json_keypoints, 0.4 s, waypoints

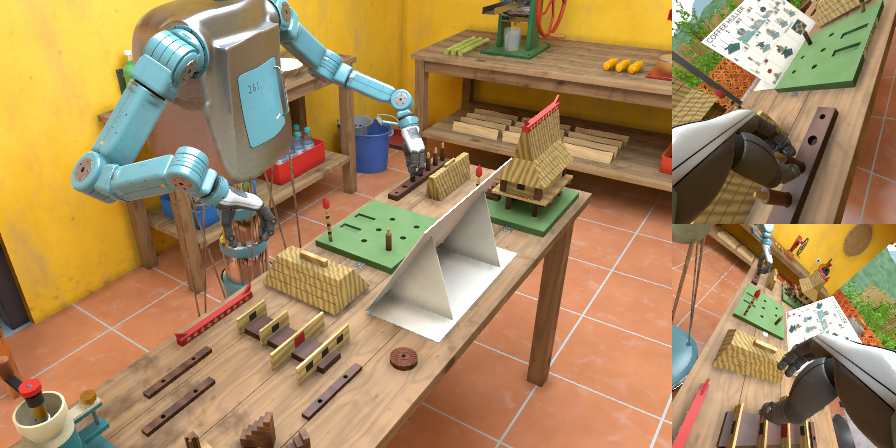R 269 -382 974, 0 0 -100, 65 76 0, 52, tips 15 13 124, 24 80 126, 6 80 125. L 425 372 814, -1 0 -100, -69 72 0, 11, tips 15 -33 125, 24 -59 125, 6 -60 125. Base. Camera 894 -1337 1641, -35 79 -50, 93 37 -5
{"right": {"points": [268.8, -382.0, 1093.5, 245.7, -408.8, 973.4, 292.5, -354.7, 973.6], "thumb": [15.2, 13.4, 124.4], "index": [23.9, 79.9, 125.6], "middle": [5.9, 80.1, 125.1]}, "left": {"points": [425.3, 372.6, 934.3, 413.8, 383.7, 814.3, 435.6, 361.1, 814.3], "thumb": [15.4, -33.2, 124.6], "index": [24.1, -59.3, 125.3], "middle": [6.0, -59.8, 125.3]}, "base": [0.0, 0.0, 0.000]}

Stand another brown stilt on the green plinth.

{"right": {"points": [268.9, -382.0, 1093.5, 245.7, -408.9, 973.4, 292.7, -354.5, 973.6], "thumb": [15.3, 13.1, 124.4], "index": [23.9, 80.1, 125.6], "middle": [5.9, 80.4, 125.3]}, "left": {"points": [424.0, 370.0, 948.2, 417.2, 377.5, 828.2, 431.2, 363.2, 828.2], "thumb": [16.4, -45.7, 120.3], "index": [23.0, -53.1, 123.1], "middle": [6.0, -53.8, 122.2]}, "base": [-0.1, 0.3, 0.000]}
